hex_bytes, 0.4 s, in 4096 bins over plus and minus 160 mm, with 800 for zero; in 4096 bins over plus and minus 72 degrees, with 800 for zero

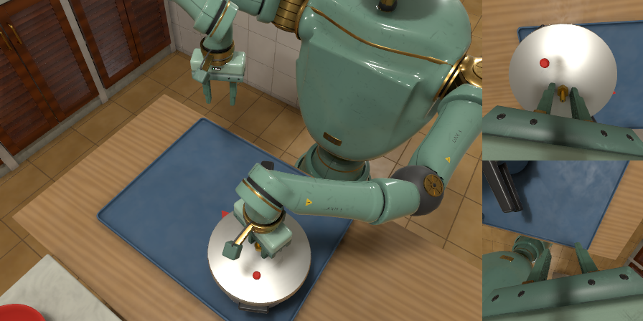R -45 587 616, 0 100 0, -99 0 12, 46. L 41 683 291, 1 100 0, -62 0 78, 30. Base. Camera 846, 0 80 59, 100 0 0

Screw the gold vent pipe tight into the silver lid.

8008008008008008009428057FF7FF8037FF26FBB3800800800
